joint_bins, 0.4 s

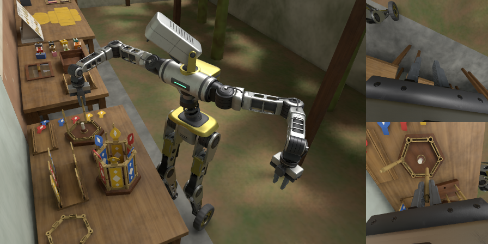R joints 40 90 -44 97 89 -86 -57, 358 -505 255, 0 0 -100, -89 45 0, 11. L joints 81 113 -73 94 94 -98 -33, 218 612 342, 0 0 -100, 26 97 0, 27. Torso joints 475. Base. Camera 1058 740 1233, -62 -46 -63, -63 77 5

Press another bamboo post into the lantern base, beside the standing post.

129 124 132 72 129 124 75 0 128 128 128 128 128 128 128 63 128 128 128 128
